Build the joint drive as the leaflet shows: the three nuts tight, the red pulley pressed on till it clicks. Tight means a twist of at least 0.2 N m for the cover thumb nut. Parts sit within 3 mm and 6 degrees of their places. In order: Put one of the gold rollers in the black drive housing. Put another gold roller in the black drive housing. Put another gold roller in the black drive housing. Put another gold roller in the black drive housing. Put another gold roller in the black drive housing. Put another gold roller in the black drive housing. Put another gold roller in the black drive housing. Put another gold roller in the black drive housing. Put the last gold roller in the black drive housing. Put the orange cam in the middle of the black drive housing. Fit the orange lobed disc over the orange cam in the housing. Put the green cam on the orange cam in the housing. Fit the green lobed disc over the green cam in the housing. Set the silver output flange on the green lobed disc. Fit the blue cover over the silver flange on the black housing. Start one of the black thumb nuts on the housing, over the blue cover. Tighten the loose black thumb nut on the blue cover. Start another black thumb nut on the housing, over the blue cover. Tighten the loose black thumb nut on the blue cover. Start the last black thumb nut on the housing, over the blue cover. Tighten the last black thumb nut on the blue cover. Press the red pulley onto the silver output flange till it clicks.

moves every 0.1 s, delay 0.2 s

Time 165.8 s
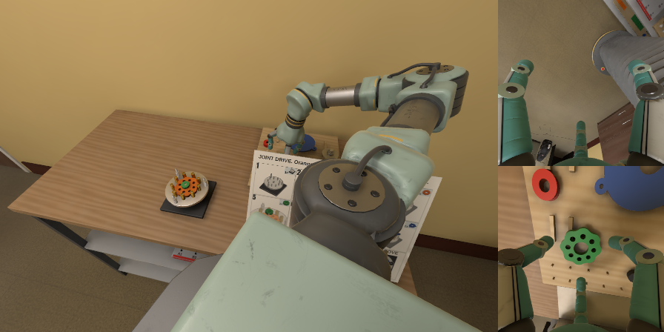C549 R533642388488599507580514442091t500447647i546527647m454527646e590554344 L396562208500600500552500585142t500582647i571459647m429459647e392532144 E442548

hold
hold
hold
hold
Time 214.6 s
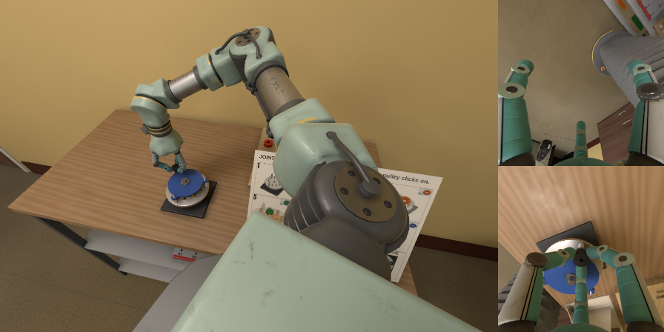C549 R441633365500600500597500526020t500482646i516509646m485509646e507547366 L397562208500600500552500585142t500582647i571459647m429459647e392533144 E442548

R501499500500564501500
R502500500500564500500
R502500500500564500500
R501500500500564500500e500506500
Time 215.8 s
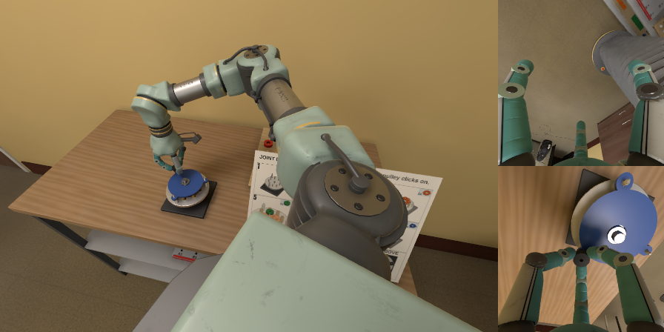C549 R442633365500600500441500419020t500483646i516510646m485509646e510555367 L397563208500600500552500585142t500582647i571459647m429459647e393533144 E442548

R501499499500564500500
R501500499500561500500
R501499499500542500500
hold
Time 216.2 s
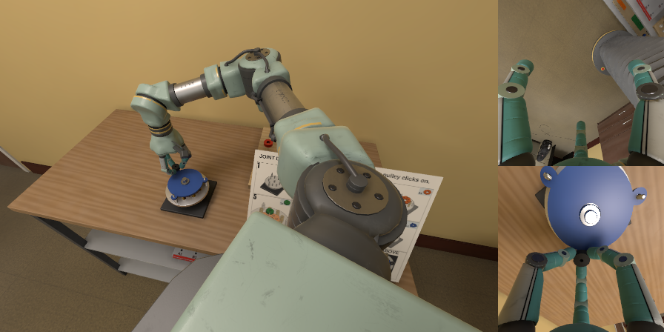C549 R442632365500600500401500488020t500483646i516510646m485509646e511557367 L397562208500600500552500585142t500582647i571459647m429459647e393532144 E442548

R501499500
hold
hold
R501499500501497500500t500503499i495498498m505496497
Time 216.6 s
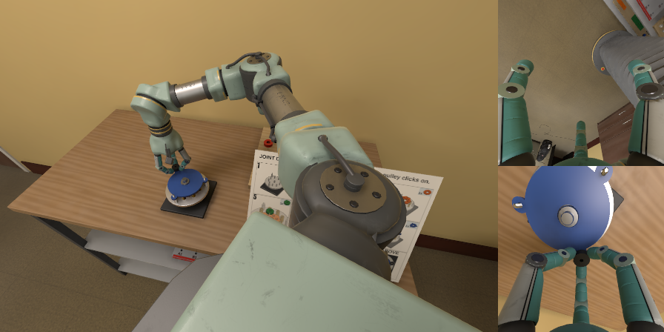C549 R442632365500600500401500515020t500483646i516510646m485509646e511558367 L397562208500600500552500585142t500582647i571459647m429459647e393532144 E442548

R501499500501493500500t500499500i499500500m501500500
R501499500500482500500t500498500i501501500m499501500
R501500500500470500500t500498500i502501500m498501500
R501500499500455500500t500497500i503502500m497502500
R501499499500445500500t500496500i503501500m497502500
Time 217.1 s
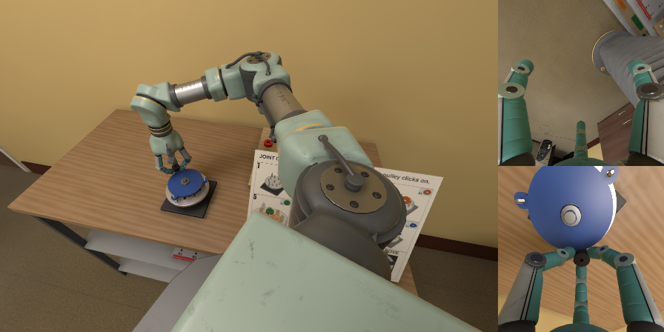C549 R442632365500600500400500500023t500481646i517511647m483510646e511557367 L397562208500600500552500585142t500582647i571459647m429459647e393532144 E442548

R501498499500440500500
R501498499500439500500t500498500i502501500m498501500e494490500
R500498499500438500500m498501500
R501498499500438500500t500499500i501500500
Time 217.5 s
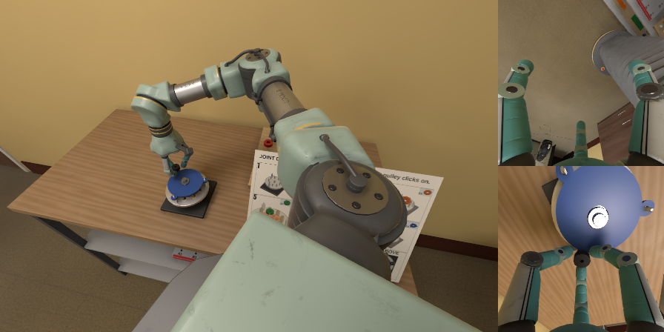C549 R442633365500600500423500436030t500477646i520512647m480512646e510555366 L397562208500600500552500585142t500582647i571459647m429459647e393532144 E442548

R501498499500438500500i501500500
R501498499500438500500
R501499499500438500500
R501499499500438500500
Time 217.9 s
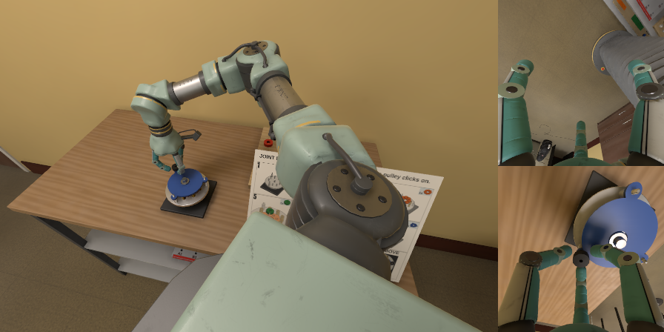C549 R442632365500600500491500400033t500476646i521513647m479513646e510551366 L397562208500600500552500585142t500582647i571459647m429459647e393532144 E442548

R501498500500438500500
R501498499500438500500
R501498499500438500500e493491498
R501498499500438500500
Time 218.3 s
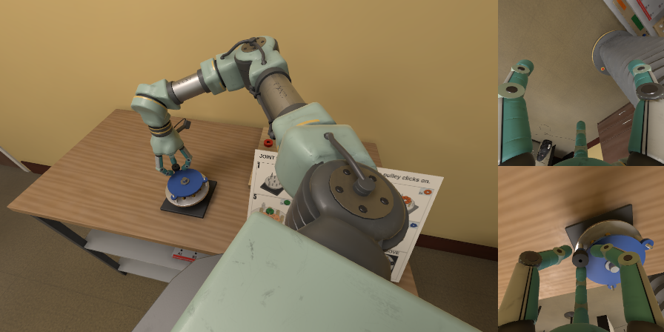C549 R442632365500600500565500424034t500476646i522513647m479513646e509550366 L397562208500600500552500585142t500582647i571459647m429459647e393532144 E442548

R501498500500438500500
R501499499500438500500
R501499500500438500500
R501499499500438500500
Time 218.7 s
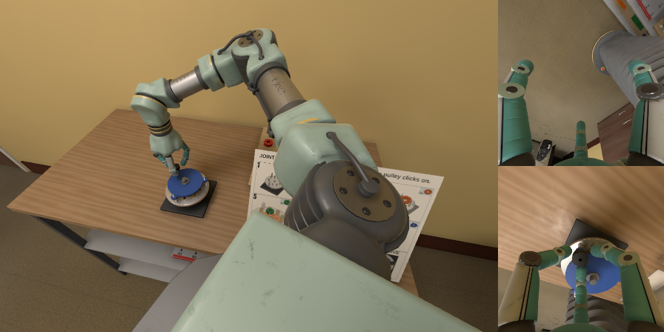C549 R442632365500600500600500493034t500476646i522513647m479513646e508546366 L397561208500600500552500585142t500582647i571459647m429459647e393532144 E442548

R501498500500438500500
R501498499500438500500
R501498499500438500500
R501499499500438500500
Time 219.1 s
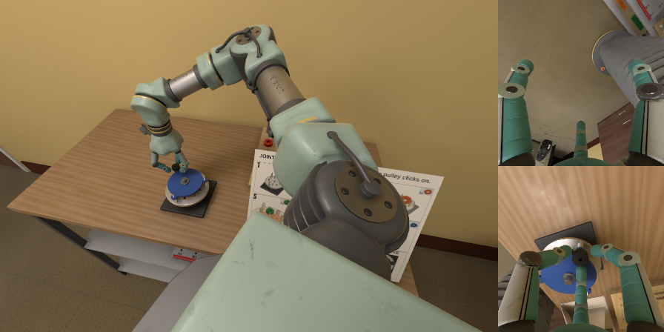C549 R442632365500600500575500567034t500476646i522513647m479513646e507545365 L397561208500600500552500585142t500582647i571459647m429459647e393532144 E442548

R501499499500438500500e494493498
R501498499500438500500
R501498500500438500500
R501499499500438500500
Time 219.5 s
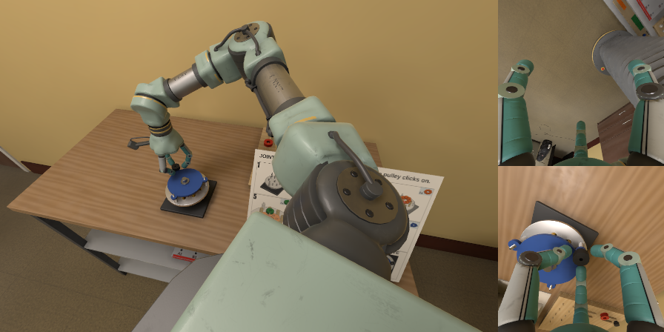C549 R442632365500600500505500600034t500476646i522513647m479513646e506543365 L397562208500600500552500585142t500582647i571459647m429459647e393532144 E442548

R501499500500438500500
R501498499500442500500
R501499500500460500500
R501499499
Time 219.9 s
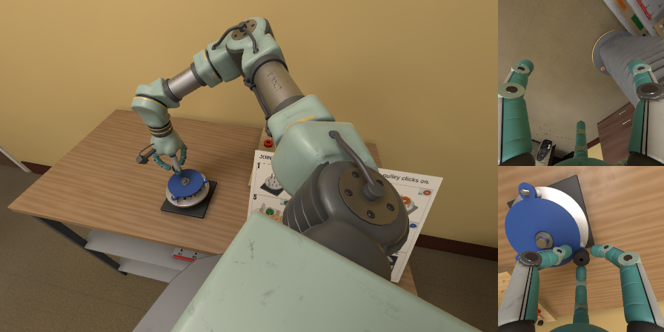C549 R442633365500600500432500573034t500476646i522513647m479513646e506542365 L397562208500600500552500585142t500582647i571459647m429459647e393533144 E442548

hold
hold
hold
R501498499500501500500t500504500i496497500m504497500
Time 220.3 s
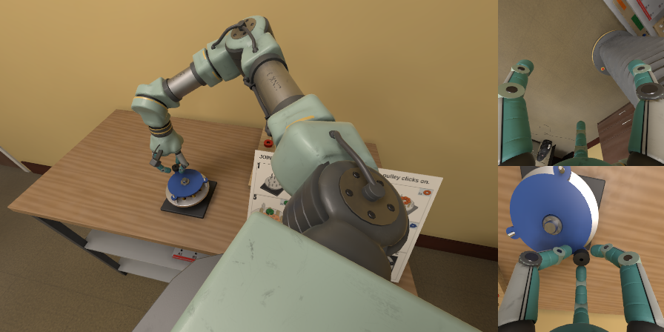C549 R442633365500600500416500554034t500476646i522513647m479513646e505542365 L397562208500600500552500585142t500582647i571459647m429459647e393532144 E442548

R501498499500502500500
R501498500500503500500t500504500i495497500
R501499500500503500500t500504501i495497500m504498500
R501499500500504500500t500504501i495497500m504498500
R501499499500508500500t500505500i499500499m504498500
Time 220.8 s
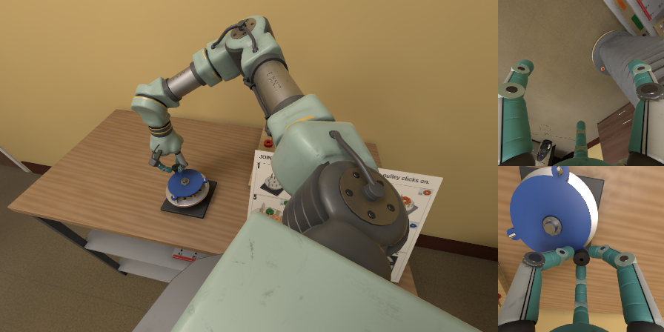C549 R442632365500600500417500556023t500481646i517510647m483510647e505542365 L397562208500600500552500585142t500582647i571459647m429459647e393532144 E442548

R502499499500525500500t500503498i495498497m504498498
R501500499500545500500t500506496i490495495m508495495e500509501
R501499499500558500500t500508496i487493494m510493494
R501499500500562500500t500506497i488494495m508494496
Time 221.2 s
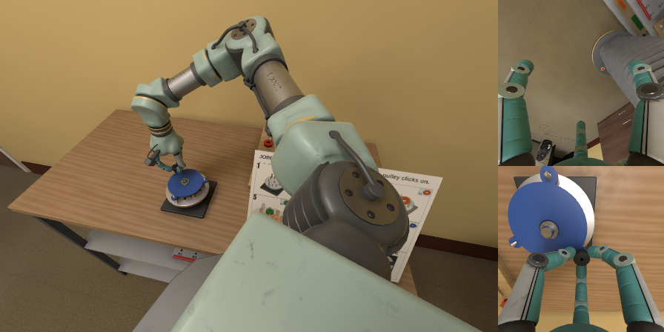C549 R442633365500600500437500578021t500482646i517509647m485510646e506543365 L397562208500600500552500585142t500582647i571459647m429459647e392532144 E442548

R501498500500563501500t500507497m509494496
R501498500501563501500t500509496i487494494m510494495
R501498499501563500500i486494493m511494494
R501499500500563500500
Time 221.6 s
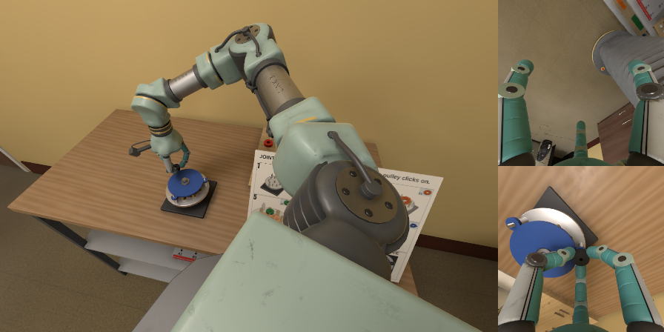C549 R442632365500600500512500599020t500482646i516508647m485508646e507545366 L397562208500600500552500585142t500582647i571459647m429459647e393532144 E442548

R501498500500563500500
R501498500500563501500
R501498500500563500500
R501498500500563500500
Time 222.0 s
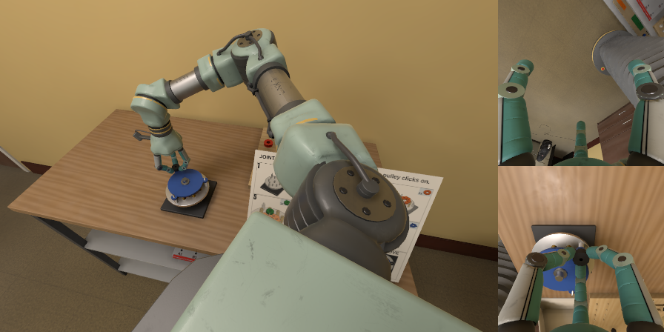C549 R442633365500600500580500561020t500482646i516508646m485508646e508548366 L397562208500600500552500585142t500582647i571459647m429459647e393532144 E442548

R501498500500563500500
R502498500501563500500
R502498500500563500500
R502498500500563500500
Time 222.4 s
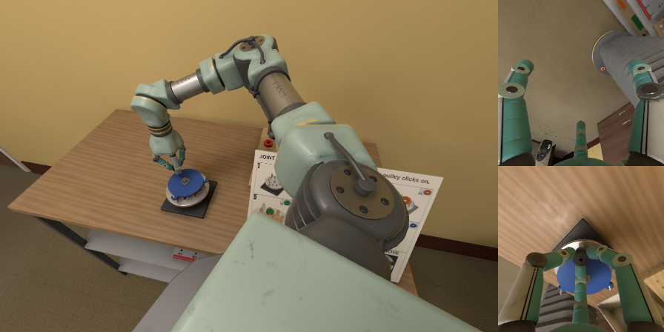C549 R442632365500600500599500484020t500482646i516509646m484508646e509550366 L397562208500600500552500585142t500582647i571459647m429459647e393532144 E442548

R502498500500563501500i488493494m512495494
R502498500501563500500
R502498500500563500500
R502498500500563500500
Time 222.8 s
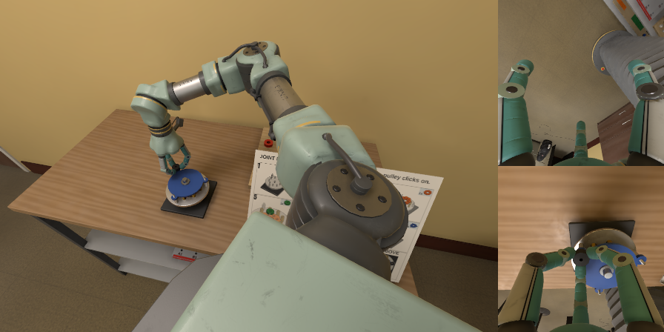C549 R442632365500600500557500418020t500482646i516509646m484509646e510553366 L397562208500600500552500585142t500582647i571459647m429459647e393532144 E442548

R502498500500563500500
R502498499500563500500e500505500
R502498499500563500500
R502498499500563500500
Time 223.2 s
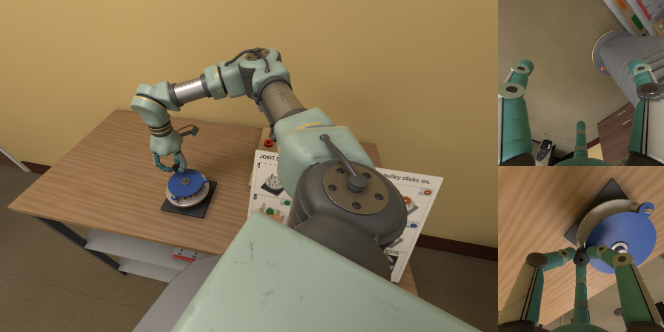C549 R442632365500600500480500402020t500483646i516509647m485509646e511556367 L397562208500600500552500585142t500582647i571459647m429459647e393532144 E442548

R502498499500563500500
R502498499500563500500
R502498499500563500500
R502498499500559500500
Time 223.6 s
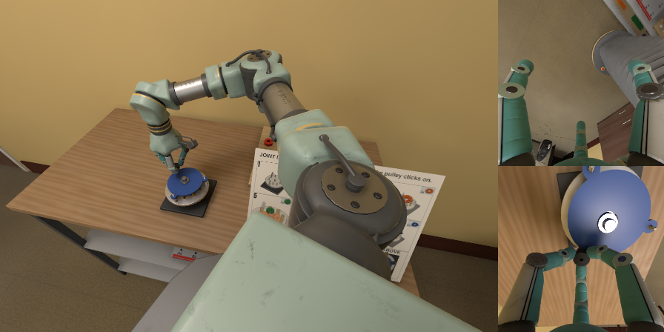C549 R442631365500600500416500446020t500483646i516509647m485509646e511558367 L397561208500600500552500586142t500582647i571459647m429459647e393531144 E442548

R502498499500541500500
hold
hold
R501498499
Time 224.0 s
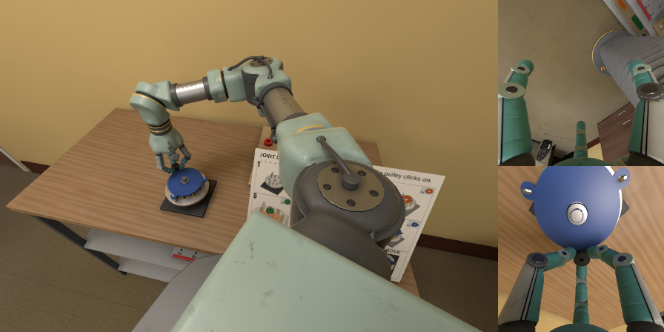C549 R442631365500600500400500499020t500483646i516509647m485510646e512560366 L397561208500600500552500585142t500582647i571459647m429459647e393531144 E442548

hold
Rt500506497i490495495m508494496
R501498499500497500500t500502499i496498499m503498499
R501498499500493500500t500499500i501500500m499501500
R501498499500482500500t500498500i502501500m498501500
R501498499500470500500t500497500i503501500m498502500
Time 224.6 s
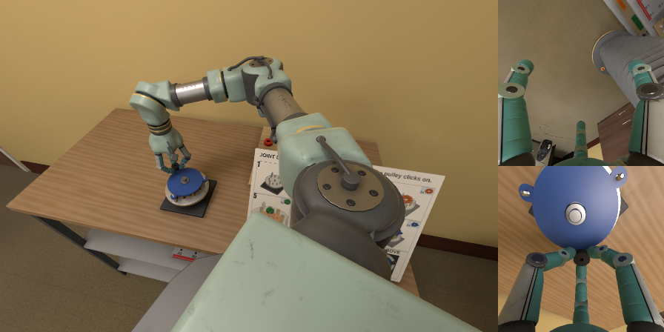C549 R442631365500600500400500496022t500482646i517510647m484510647e512560366 L397561208500600500552500585142t500582647i571459647m429459647e393531144 E442548

R501499499500455500500t500496500i504502500m497502500
R501499499500444500500t500495500m496502500
R501499499500437500500i502502499
R501498499500436500500
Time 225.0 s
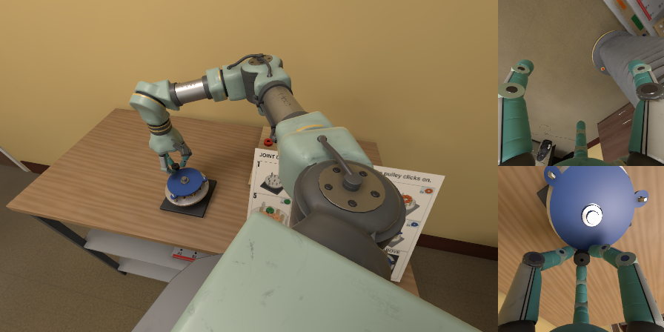C549 R442631365500600500415500448030t500477646i521512647m480512647e511558367 L397561208500600500552500585142t500582647i571459647m429459647e393531144 E442548

R501498499500435500500
R501498499500435500500
R501499499500435500500
R500499499500436500500e495491500
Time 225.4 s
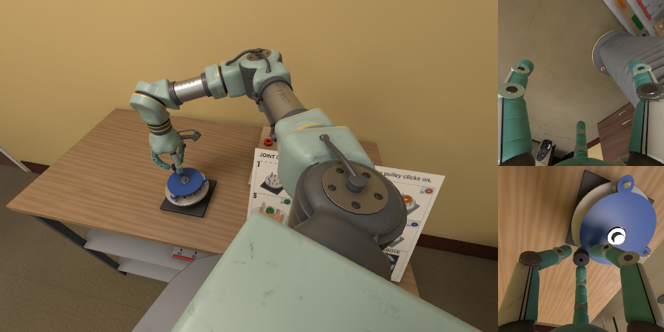C549 R442631365500600500481500402034t500475646i522513646m478513647e511555367 L397561208500600500552500585142t500582647i571459647m429459647e393531144 E442548

R501499499500436500500
R501498500500436500500
R501499500500435500500
R501498500500435500500
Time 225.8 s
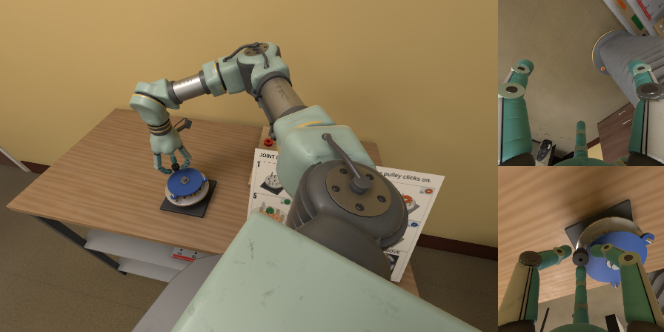C549 R442631365500600500559500419034t500475646i522513646m478513647e510552366 L397561208500600500552500585142t500582647i571459647m429459647e393532144 E442548

R501499499500435500500
R501499499500436500500
R501498499500436500500
R501498499500436500500
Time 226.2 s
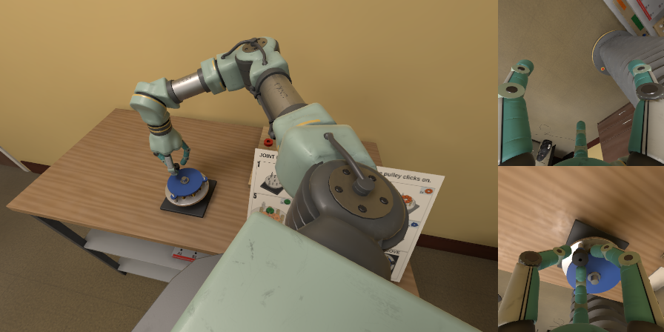C549 R442631365500600500599500489034t500475646i522513646m478513647e509550366 L397561208500600500552500585142t500582647i571459647m429459647e393532144 E442548

R501498499500435500500e494491498
R501499500500435500500
R501499499500435500500
R501498499500436500500
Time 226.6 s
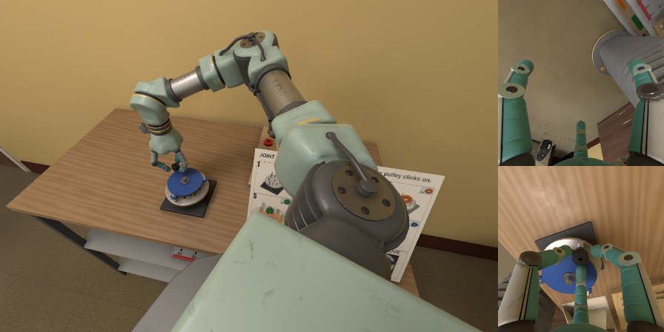C549 R442631365500600500575500566034t500475646i522513646m478513647e508547366 L397561208500600500552500586142t500582647i571459647m429459647e393531144 E442548

R501498499500436500500
R501498500500435500500
R501499500500435500500
R501499499500435500500
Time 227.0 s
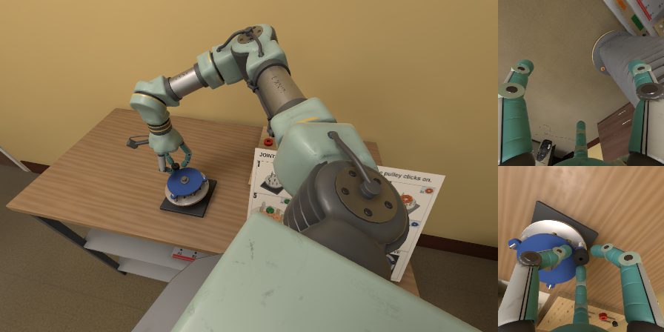C549 R442631365500600500502500600034t500475646i522513646m478513647e508545366 L397560208500600500552500586142t500582647i571459647m429459647e393531144 E442548

R501499499500436500500
R501499499500439500500
R501499499500459500500
R501498500500480500500
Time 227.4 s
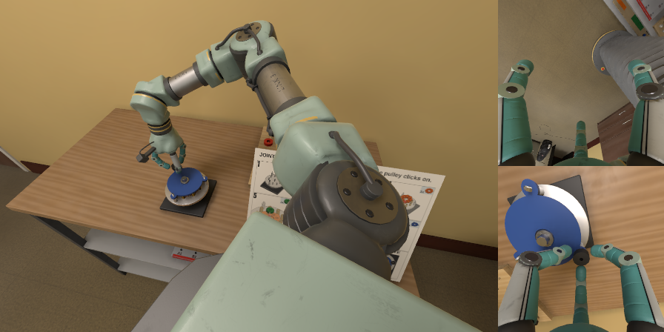C549 R442631365500600500429500570034t500475646i522513646m478513647e507543365 L397560208500600500552500585142t500582647i571459647m429459647e393531144 E442548

hold
hold
R501499499
Rt500503500i497498500m504498500
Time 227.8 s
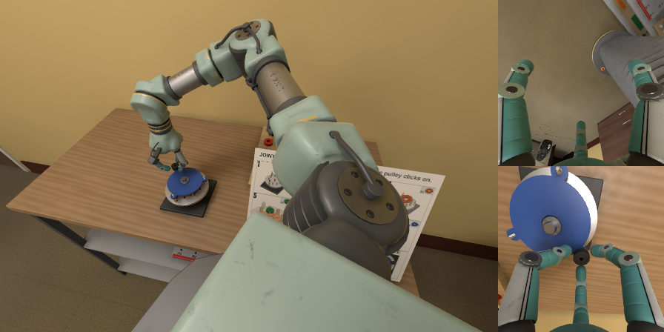C549 R442631365500600500417500556034t500475646i522513646m478513647e507543365 L397560208500600500552500585142t500582647i571459647m429459647e393531144 E442548

R501499499500501500500t500504500m504497500
R501499499500502500500t500504500i496498500m504497500
R501499499500503500500t500504500i496498500m505497500
R501499499500503500500t500504500i496498500m505498500
R501499499500504500500t500504500i496498500m501500500
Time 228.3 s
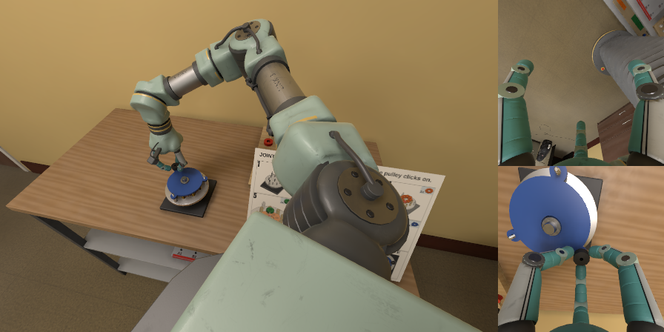C549 R442631365500600500419500558024t500480646i518511646m483510647e507543365 L397560208500600500552500585142t500582647i571459647m429459647e393531144 E442548

R501499499500508500500t500501499i498499499m503498498
R501499499500526500500t500504498i494496497m508495496
R501499499500545500500t500506497i491495495m511493495
R501498499500558500500m510494496e498503500
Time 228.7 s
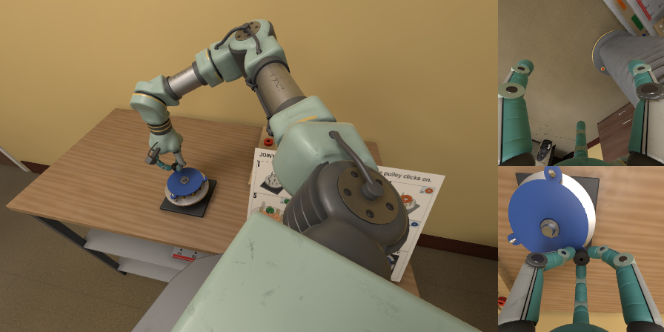C549 R442631365500600500427500569021t500482646i517509647m484509647e507543365 L397560208500600500552500585142t500582647i571459647m429459647e393531144 E442548

R501498499500562500500m508494496
R501498499500563500500t500507497i490496496m509494495
R501498499500563500500t500508497i489496495m511493494
R501498499501563500500t500509496i488495494m512493493
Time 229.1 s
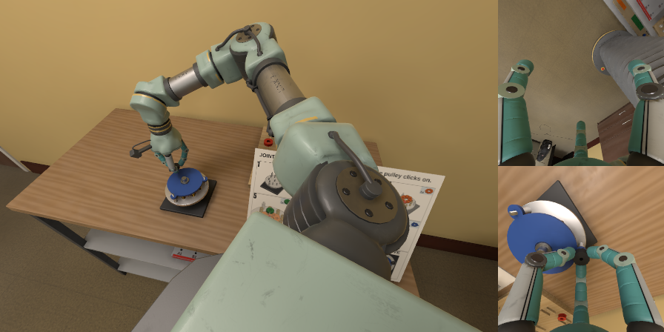C549 R442631365500600500495500600020t500482646i517509646m485509647e507545365 L397561208500600500552500585142t500582647i571459647m429459647e393531144 E442548

R501498500501563500500
R501498500500563501500m511493494
R501498500500563501500
R501498500500562500500e499505500
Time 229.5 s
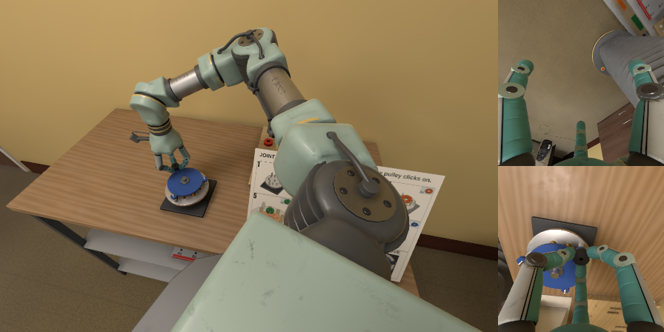C549 R442631365500600500569500573020t500482646i516509646m485508646e508547366 L397561208500600500552500585142t500582647i571459647m429459647e393531144 E442548

R501498500500562500500
R501498500500563500500
R501498500501563500500
R502498501501563500500
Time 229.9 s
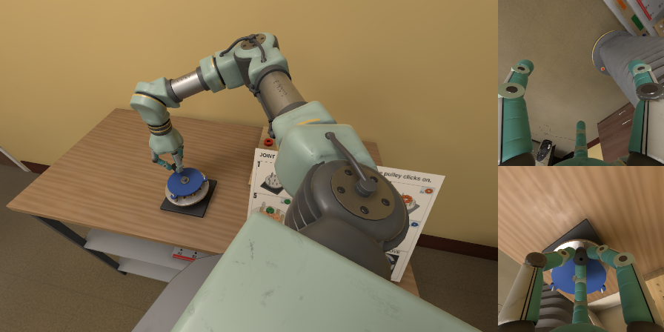C549 R442631365500600500600500502020t500482646i516509646m485508646e509549366 L397561208500600500552500585142t500582647i571459647m429459647e393531144 E442548

R502498500500563500500
R502498500500563500500e500506500
R502498500500563500500
R502498500500563500500
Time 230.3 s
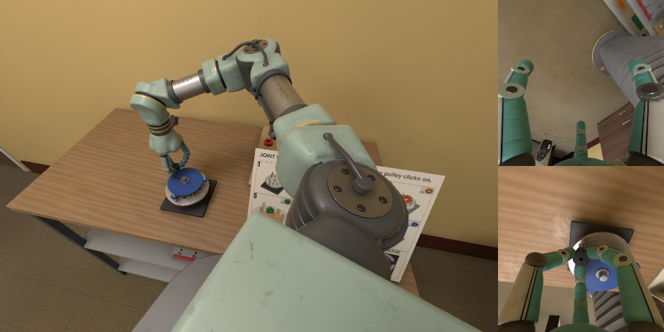C549 R442631365500600500571500429020t500482646i516509646m484508646e510552367 L397561208500600500552500585142t500582647i571459647m429459647e393531144 E442548

R502498500500563500500
R502498500500563500500
R502498500500563500500
R502498499500563500500e500505500
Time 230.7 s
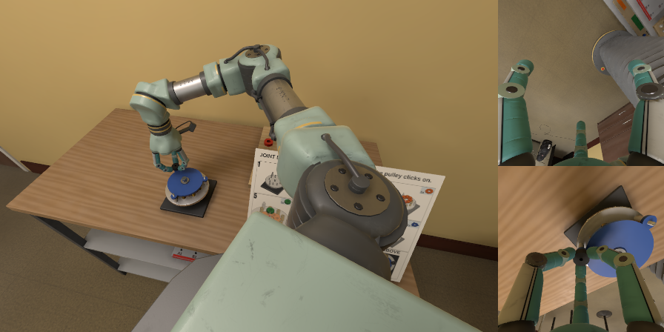C549 R442631365500600500498500400020t500482646i516509646m484508646e511555367 L397561208500600500552500585142t500582647i571459647m429459647e393531144 E442548

R503498499500563500500
R502498499500563500500
R502497499500563500500
R502498499500563500500
